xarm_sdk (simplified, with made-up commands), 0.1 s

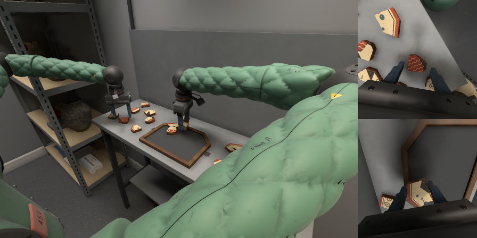R 710 24 871, 0 0 -100, -97 -23 0, 54. L 602 343 860, 0 0 -100, -64 77 0, 67. Base. Camera 186 -370 1286, 67 54 -51, 62 -79 -2
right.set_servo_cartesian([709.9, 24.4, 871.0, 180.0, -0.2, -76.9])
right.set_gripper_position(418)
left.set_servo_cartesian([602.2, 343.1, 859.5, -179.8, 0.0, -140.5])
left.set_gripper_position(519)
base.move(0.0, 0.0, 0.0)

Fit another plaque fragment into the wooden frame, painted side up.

right.set_servo_cartesian([708.4, 25.3, 869.0, 180.0, -0.2, -76.8])
right.set_gripper_position(341)
left.set_servo_cartesian([601.6, 343.3, 854.1, -179.8, 0.0, -140.5])
